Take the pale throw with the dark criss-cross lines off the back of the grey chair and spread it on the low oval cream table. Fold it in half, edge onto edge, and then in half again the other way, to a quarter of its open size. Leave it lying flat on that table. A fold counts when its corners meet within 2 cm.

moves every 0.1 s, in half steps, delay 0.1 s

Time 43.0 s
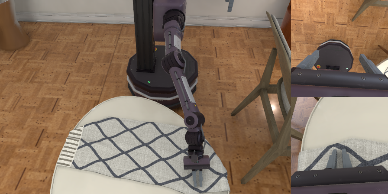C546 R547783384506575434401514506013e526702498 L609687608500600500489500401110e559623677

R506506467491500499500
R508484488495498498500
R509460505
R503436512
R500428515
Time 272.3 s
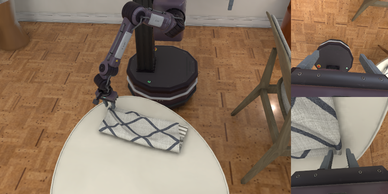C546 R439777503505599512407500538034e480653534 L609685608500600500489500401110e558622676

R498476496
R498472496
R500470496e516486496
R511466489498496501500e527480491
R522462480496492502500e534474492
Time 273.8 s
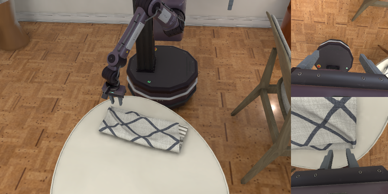C546 R456761492501600508405499530034e501640529 L609685608500600500489500401110e558622676

R592508472499506503513e578496463
R592506472497508503500e579500466
R592508472496508502505e576504474
R592508472498508501500e558502488
R592508470498508501504
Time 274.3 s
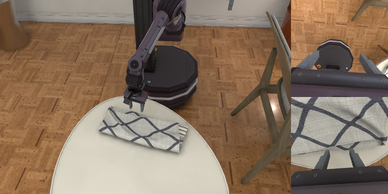C546 R483764483498600506407496537052e522640522 L609685608500600500489500401110e558622676

R592506470499506503500
R592506470499506503505
R592506470496508502500
R592506470496508502504
R592506472497506503500
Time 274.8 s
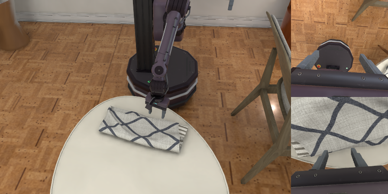C546 R508766475496600504410495544065e529638523 L609685608500600500489500401110e558622676

R592506472499506503505
R592508470499506503500
R585506470497506503500
R552502484498504501500
Re509504496
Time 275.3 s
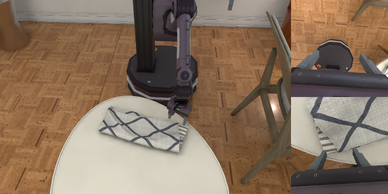C546 R531768467493600503413492549070e534641520 L609685608500600500489500401110e558622676

hold
R498498501
R499504498500500500500
R495532493502498506500
R493560490504496509500
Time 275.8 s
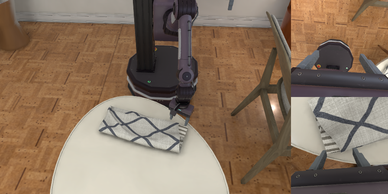C546 R530771467492600504413491548070e536643518 L609685608500600500489500401110e558622676

R496554491
R497530497
R498518501500500500500
R501518502
R500512500
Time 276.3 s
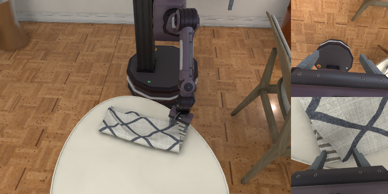C546 R530782465489599506413488547070e537651512 L609685608500600500489500401110e558622677

hold
hold
hold
R501500502500500500495
hold
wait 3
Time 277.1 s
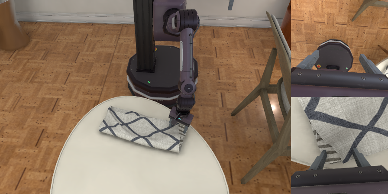C546 R530782465489599506413488547065e537651512 L609685608500600500489500401110e558622676

hold
R500500500500500500494
hold
R502500499500500500495
R504500498501500502500
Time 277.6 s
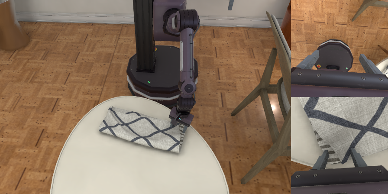C546 R530782465489599506413487547055e537651511 L609685608500600500489500401110e558622676

R506500499501500502495
R506500499501500502500
R506500498501500502494
R506500498501500502500
R504500498501500502500
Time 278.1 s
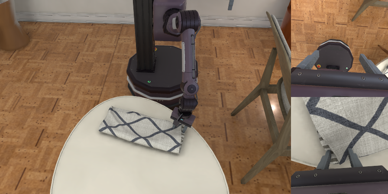C546 R532782464486599507413485547045e538652511 L609685608500600500489500401110e558622676

R506500498501500502500
R506500499501500502500
R504500500501500502500
hold
hold
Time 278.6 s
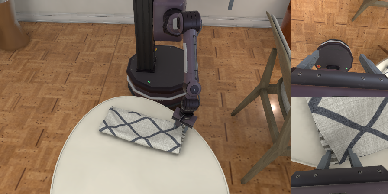C546 R533782464484598508413482547045e539653511 L609685608500600500489500401110e558622676

hold
R501500502496500491500
R503498501493500483500
R503496501490500481500
R501496502490500481500
R501494502490500481500
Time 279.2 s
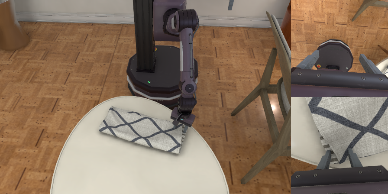C546 R533782464495600502412495548045e533650512 L609685608500600500489500401110e558622676

R500496500490500482500
R500498500495500489500
R501498502
R501498502499500498500
hold
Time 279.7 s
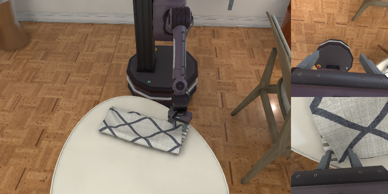C546 R533781464505600497412506547045e529649513 L609685608500600500489500401110e558622676

R500500500499500498493
hold
R500500500500500500500
hold
hold
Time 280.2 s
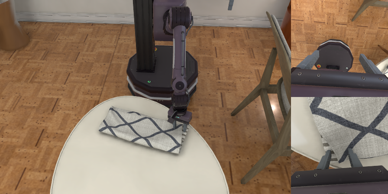C546 R533781464505600497412506547043e529649513 L609685608500600500489500401110e558622676

R501500502499500498497
hold
hold
R498500501500500500495
hold
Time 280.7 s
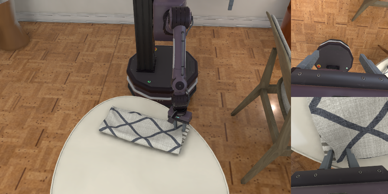C546 R533781464505600497412506547031e529649513 L609685608500600500489500401110e558622676

R496500502500500500491
R493498505
R493498505500500500492
R493500503
R491500504500500500493
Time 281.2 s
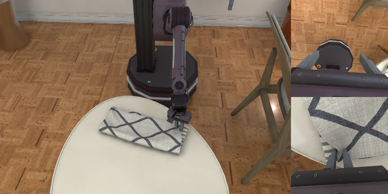C546 R532781465505600497412506547015e529648513 L609685608500600500489500401110e558622676

R491498504500500500493
R494496502
R494498502500500500495
R493498503
R493496505
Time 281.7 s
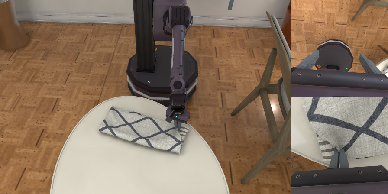C546 R530781465505600497412506547003e529648514 L609685608500600500489500401110e558622676

R493496505
hold
hold
hold
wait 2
R501490502505498511500e526500500
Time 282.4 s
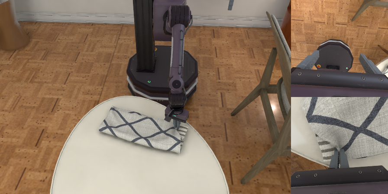C546 R529780466505600497412506547003e529647514 L609685608500600500489500401110e558622676

R501482502509496522500
R503480501513496525500
R504480498513496525500
R502480499513496525500
R503484501513496525500
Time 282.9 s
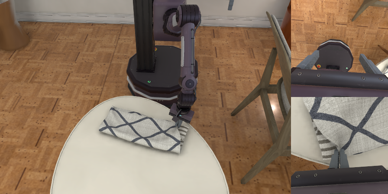C546 R530775466483598508412481543003e541648515 L609685608500600500489500401110e558621676

R506490499511496521500
R506494499508496518500
R506498499507496517500
R508498499507496517500
R508500499508498518500
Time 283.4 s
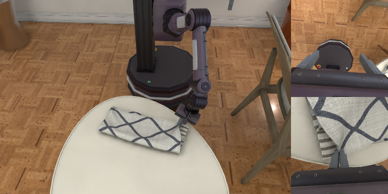C546 R532774465465592515416461537003e552653514 L609685608500600500489500401110e558621677

R508500499508498518500
R506500499508496518500
R506500499507496517500
R504500500504498509500
hold
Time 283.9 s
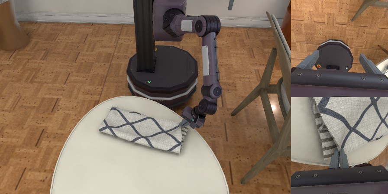C546 R534775465451585520422447532003e561661514 L609685608500600500489500401110e558621677

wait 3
R500496500
hold
R498496501
R498496501
hold
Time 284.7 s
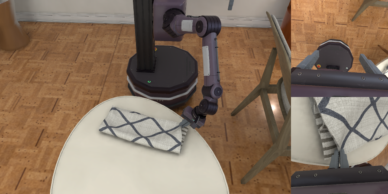C546 R534774465451585520422447532003e561660514 L609685608500600500489500401110e558621677

hold
R503500501502500504500
R506502499503500507500
R508502499504500509500
R509502501504500509500
R509502501503500507500
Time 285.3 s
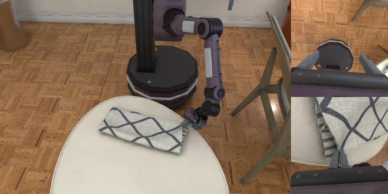C546 R535775464446581522425442531003e565665514 L609685608500600500489500401110e558621677

R507502501503500507500
R504504500
R504506500
R503506501
R501506502
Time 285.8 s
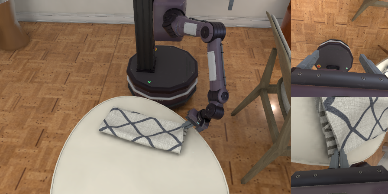C546 R537777464443579523427438530003e567668513 L609685608500600500489500401110e558621677

R501504502
hold
hold
R498496501500500500510
R498494501500500500514
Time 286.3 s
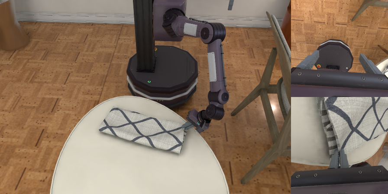C546 R537778464443579523427438530003e567669513 L609685608500600500489500401110e558621677

R500494500
R500494500500500500523
R501492502
R499492503
hold
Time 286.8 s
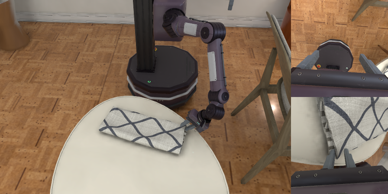C546 R538777464443579523427438530026e567668514 L609685608500600500489500401110e558621677

R500496500
R506490498
R513480495
R516476496
R516476496
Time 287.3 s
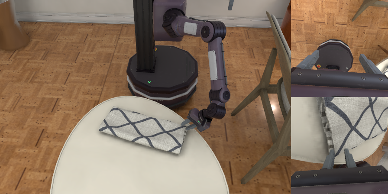C546 R540774463443579523427438529026e568667515 L609685608500600500489500401110e558621677

R515476494
R513476495497500499511
R513482495495500489500
R511486495491500480522
R511488495490500476500
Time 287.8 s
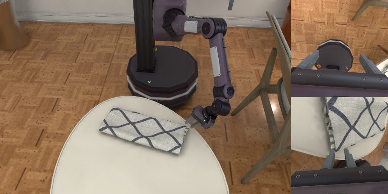C546 R544768462448582521424443531026e565661516 L609685608500600500489500401110e558621677

R511488495489500474530
R511488495489500474500
R509488496491500478500
R506492498495500487500
hold
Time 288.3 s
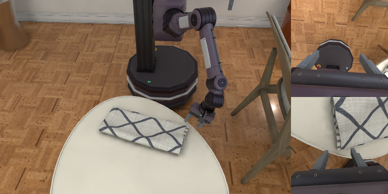C546 R547766460467594513413465535060e553651516 L609685608500600500489500401110e558621677

hold
R502498506506486499504e517504504
R504500509511472500507
R504500509511466500500
R504502509511466500510
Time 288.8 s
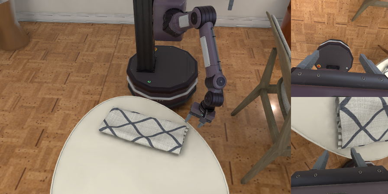C546 R548766461466593513409464521060e557651518 L609685608500600500489500401110e558621677

R504502509512466502500
R504502509513468501507
R507500510513468499500
R506500508511466500504e513504505
R506502508511466500500e507504501
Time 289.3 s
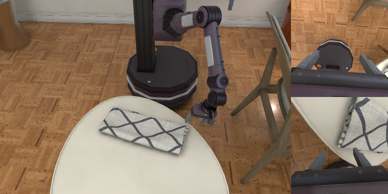C546 R549767463461591512408463486077e563652520 L609685608500600500489500401110e558621677

R504502509512468502503e507504501
R504502509512468502500e507504501
R506502508511466500503e507504501
R506502508513466499500e508504503
R504500509513468501504e507504501
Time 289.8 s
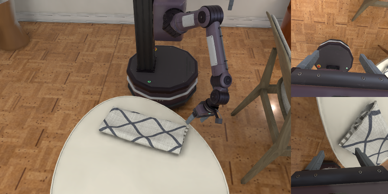C546 R551768466458590509418466453083e564652521 L609685608500600500489500401110e558621677

R504500509512468502500e505502502
R506502508511466500503e505502502
R506502508511466500500e505502502
R506502508512468502503e504502500
R506502508512468502500e503502501
